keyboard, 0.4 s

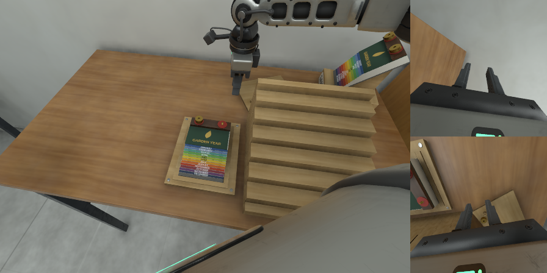R 92 374 445, 0 100 0, 10 0 100, 30. L -461 252 306, -24 23 94, -5 -97 22, 36. Base. Head -23 55. Camera 446, 0 82 57, 100 0 0

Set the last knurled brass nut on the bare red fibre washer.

R> d62 f23 w3 q17
